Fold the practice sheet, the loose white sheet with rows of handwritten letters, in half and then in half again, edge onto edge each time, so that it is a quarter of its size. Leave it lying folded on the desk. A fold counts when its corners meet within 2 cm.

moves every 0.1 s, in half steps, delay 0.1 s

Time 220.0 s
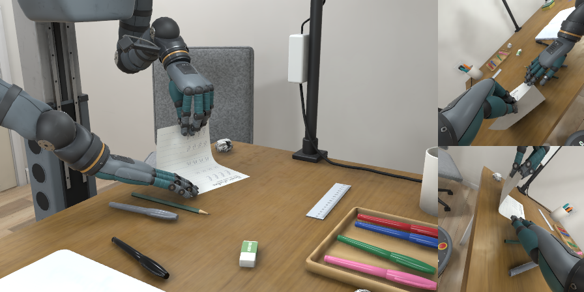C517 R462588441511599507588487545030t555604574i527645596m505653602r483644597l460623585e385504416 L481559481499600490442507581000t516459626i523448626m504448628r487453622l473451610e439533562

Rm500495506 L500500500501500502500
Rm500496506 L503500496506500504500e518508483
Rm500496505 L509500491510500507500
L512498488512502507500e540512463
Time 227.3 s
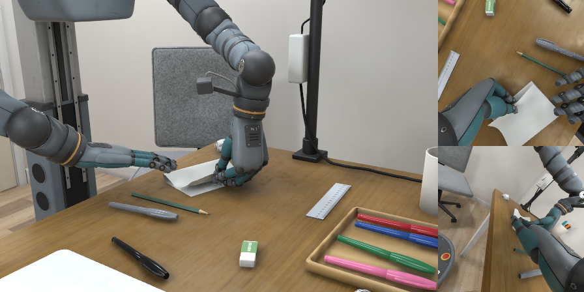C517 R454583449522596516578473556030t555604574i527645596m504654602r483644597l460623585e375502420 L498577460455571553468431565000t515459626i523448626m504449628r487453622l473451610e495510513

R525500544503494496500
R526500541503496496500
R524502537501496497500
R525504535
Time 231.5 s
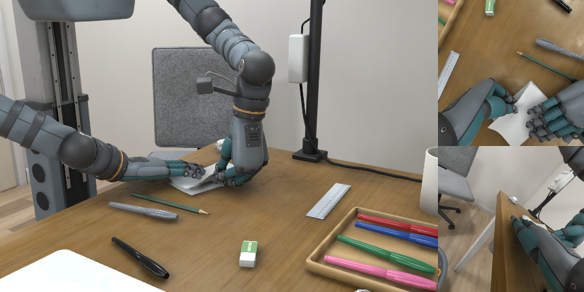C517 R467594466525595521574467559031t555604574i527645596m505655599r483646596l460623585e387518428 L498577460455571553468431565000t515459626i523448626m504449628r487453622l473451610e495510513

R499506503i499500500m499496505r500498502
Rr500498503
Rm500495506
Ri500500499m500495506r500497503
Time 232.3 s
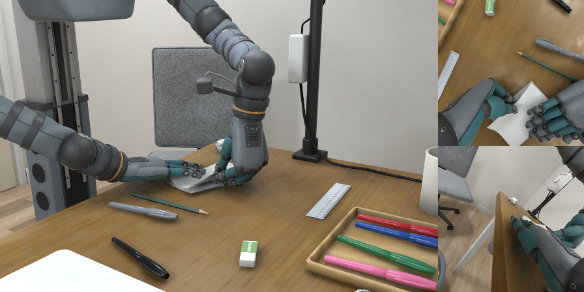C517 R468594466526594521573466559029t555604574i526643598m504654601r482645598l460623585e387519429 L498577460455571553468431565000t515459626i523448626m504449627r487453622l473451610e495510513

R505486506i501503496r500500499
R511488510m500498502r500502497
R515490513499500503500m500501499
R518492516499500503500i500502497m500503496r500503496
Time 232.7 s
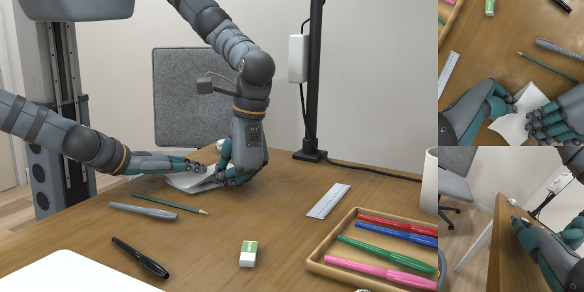C517 R469591467525595520574468559027t555604574i527642599m504649607r483642602l460623585e389517426 L498577460455571553468431565000t515459626i523448626m504449627r487453622l473451610e495510513

R518496516m500504496
R517500517498498501500
R516504515496498502500
R516508515i500503496m500500499
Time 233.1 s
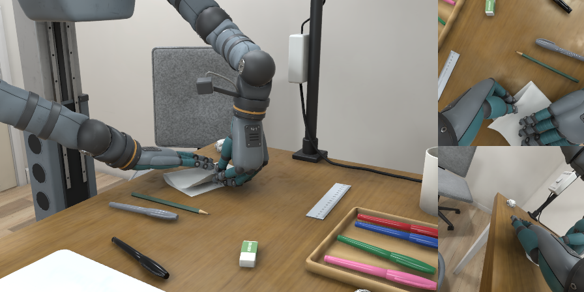C517 R473591470523595520574470560029t555604574i527642599m504654602r483642602l460623585e394516424 L498577460455571553468431565000t515459626i523448626m504449627r487453622l473451610e495510513

R510514511m500499500
R502518508501500502500
R499520507i500502498r500503496
R497522504499500503500i500500499m501500501r500502497
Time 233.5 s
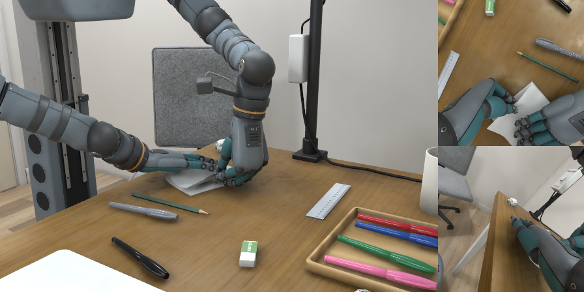C517 R475593472523595519574470560029t555604574i527642599m504654601r482644599l460623585e397518425 L498577460455571553468431565000t515460626i523449626m504449627r487453622l473451610e495510513

R495522504i500500499r500502497
R495522503i500499501r500501497 Li497511496
Ri500499501m501496505r500501497
Rr500500498
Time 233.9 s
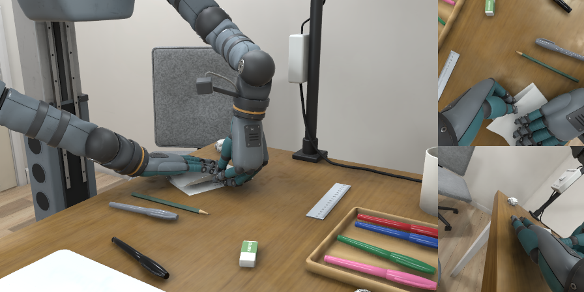C517 R476595472525595520574468559032t555604574i527645595m504657598r482647595l460623585e396520428 L498577460455571553468431565000t515460626i522449626m504449627r487453622l473451610e495510513

Rm502494507r500499498l501500500
Ri500497503r500500497
Rm502493508r500500497
Rm502491509r501499500l500500501
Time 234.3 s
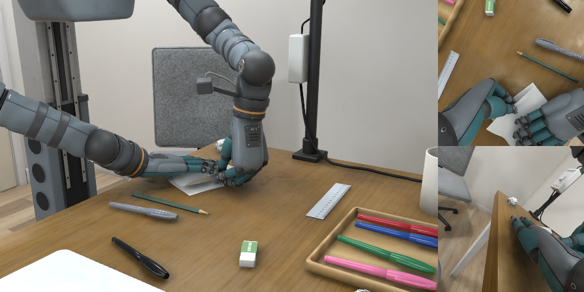C517 R476595472525595520574468559032t555604574i527645595m504657597r482647593l460623584e395521429 L498577460455571553468431565000t515460626i521449626m504450627r487453622l473451610e495510513

Rm502491510r501498504
R493508499m502490511r500498505
R487496495i500497504m503489512r500500501
R482490491i500497504r500498503
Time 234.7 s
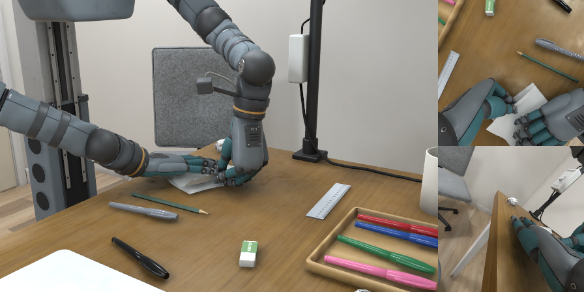C517 R476594472525595521574468559031t555604574i527644595m504656598r483646595l460623585e396520428 L498577460455571553468431565000t515460626i521449626m504450627r487453622l473451610e495510513

R478490486i500499502m502491510
R475492481495498504500i500501499r500499502
R473492480494500505500
R472494478494500507500i500501498m499496504
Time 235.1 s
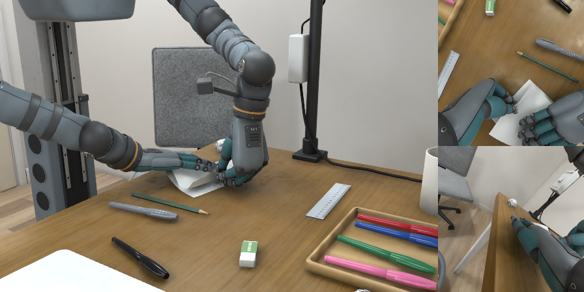C517 R472592470523595519574470560027t555604574i527642599m507650605r482645597l460623585e394516424 L498577460454571553468431565000t515460626i521449626m504450627r487453622l473451610e495510513

R472498478i500501499m497497503
R473500480497500504500m496498502
R472500482497500504500m497499501
R472500482496500506500m498500500
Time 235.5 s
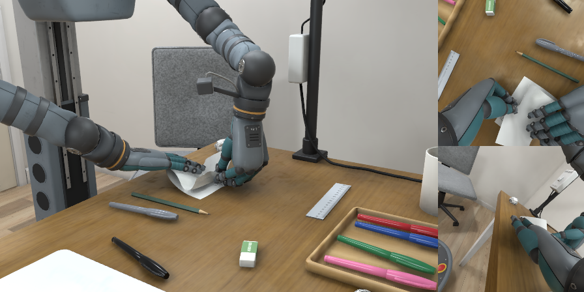C517 R466590465520597517575474561028t555604574i527644597m505650606r482645597l460623585e390512421 L498577460454571553468431565000t515460626i521449626m504450627r487453622l473451610e495510513

R474500481
R477506484497500504500m499499500
R481514489m499499500
R488520493
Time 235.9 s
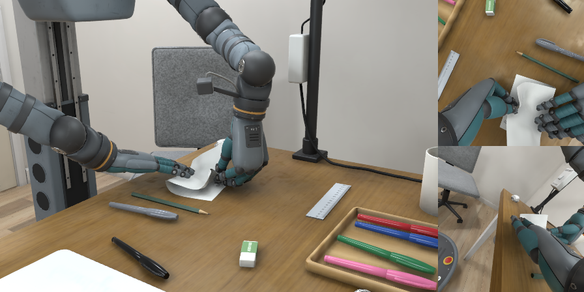C517 R461591461517597515575477562029t555604574i527644597m503653603r482645597l460623585e386509420 L498577460454571553468431565000t515460626i521449626m504450627r487453622l473451610e495510513

R494522496m501497504
R496522500 Li499511496
R496524500m501493508r500497503l500500499
R494522501m501492510r500496505
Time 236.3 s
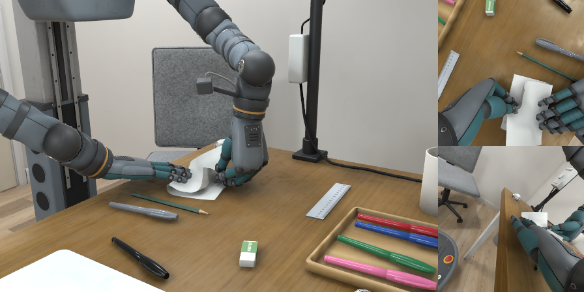C517 R460593460519597516575475562032t555604574i527645595m503657597r483648594l460623585e385511422 L498577460455571553468431565000t515460626i521449626m504450627r487453622l473451610e495510513

R494520501m502491511l500499500
R493514499i500497503m502490513r500495506
R493500499m502488514r499494507
R490492498i500497504r499494507l500499501
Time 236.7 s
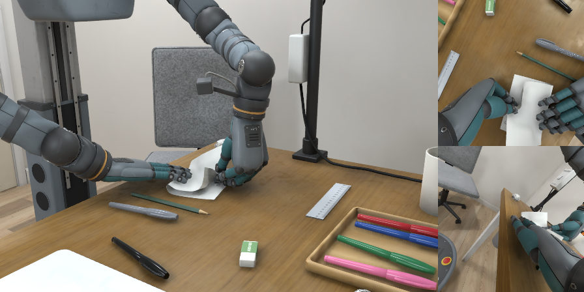C517 R460594460521596517574474561033t555604574i527646594m503658596r483648594l460623584e384512423 L498577460455571553468431565000t515460626i521449626m504450627r487453622l473451610e495510513

R488490497m502489512r500495505
R486488493i499500500r500497503l500500501
R484488490496498506500i500501499
R481492487496498506500m502494505r500503497
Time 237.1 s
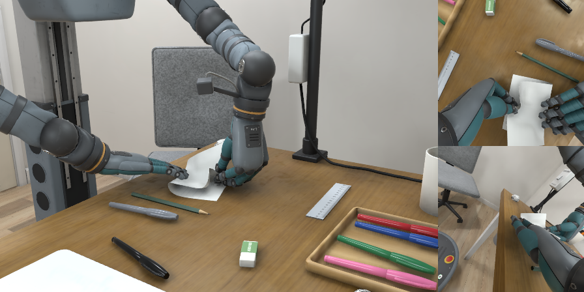C517 R458590459518597515575476561028t555604574i527642598m504651606r482641601l460622585e384508420 L498577460454571553468431565000t515460626i521449626m504450627r487453622l473451610e495511513

R480494485495500504500m501498501
R479498488495500504500r500503497
R479500488496500506500
R483506488i500500499m499498502r501501499
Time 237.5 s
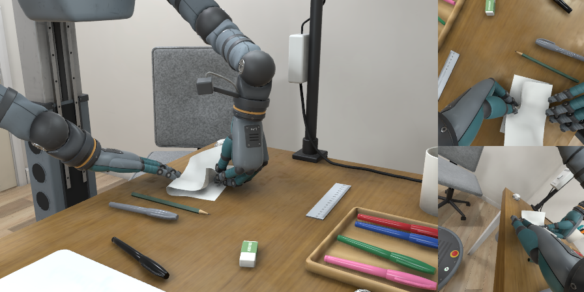C517 R454589456515598513576480562027t555604574i527644597m506647608r482644598l460623586e382504418 L498577460454571553468431565000t515460626i521449626m504450627r487453622l473451610e495510513

R489514492m499499501
R494520496498500501500i500500499m499499500
R496522497m499499501r500499500
R497522499
